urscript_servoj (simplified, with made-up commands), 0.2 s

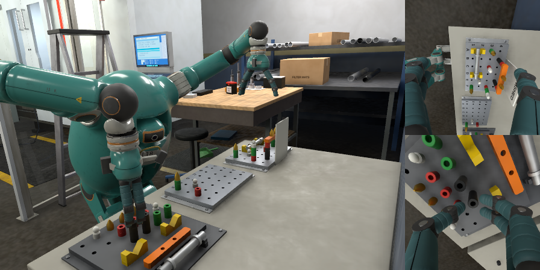R joints 139 97 -120 103 107 -78 58, 469 -408 73, 0 -1 -100, 86 -51 0, 21, tips 0 -20 145, 12 19 147, -12 19 147. L joints 137 97 -86 109 -63 104 43, 416 333 226, 0 0 -100, 100 -1 0, 126, tips 0 75 145, 12 -74 147, -12 -74 147. Torso joints 405. Base. Camera 908 -757 390, -56 78 -27, 82 57 -4
right: servoj([2.4301, 1.6870, -2.0885, 1.8022, 1.8735, -1.3656, 1.0114])
right: rq_move(212)
right: set_thumb([0.000, -0.020, 0.145])
right: set_index([0.012, 0.019, 0.147])
right: set_middle([-0.012, 0.019, 0.147])
left: servoj([2.3946, 1.6934, -1.4948, 1.9046, -1.1031, 1.8214, 0.7526])
left: rq_move(0)
left: set_thumb([0.000, 0.075, 0.145])
left: set_index([0.012, -0.074, 0.147])
left: set_middle([-0.012, -0.074, 0.147])
set_torso([0.405])
set_base([0.000, 0.000, 0.0000])

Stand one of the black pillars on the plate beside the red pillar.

right: servoj([2.4111, 1.6860, -2.0917, 1.8125, 1.8639, -1.3418, 1.0180])
right: set_index([0.012, 0.018, 0.147])
set_base([0.000, 0.000, 0.0001])
